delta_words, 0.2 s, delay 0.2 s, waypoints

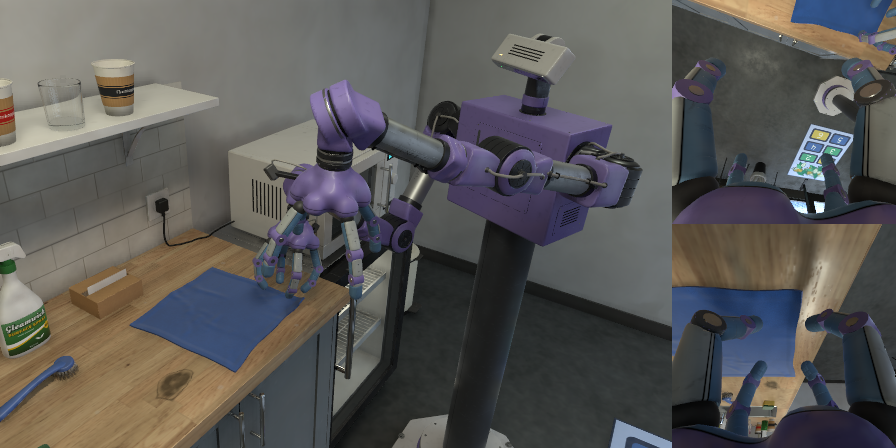R -95 787 1189, -15 95 -28, 30 -22 -93, 88, tips 0 -54 179, 54 0 179, 0 54 179, -53 0 179. L 3 497 850, -5 100 4, -49 -6 87, 195, tips 0 110 179, 110 0 179, 0 -110 179, -110 0 179. Camera 1772, 2 45 89, 100 -5 0

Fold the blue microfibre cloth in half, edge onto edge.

R right 7 down 11 away 4 tipaway 1 close 1t500500500i500500499m500500500r500500500 L left 1 tipaway 0
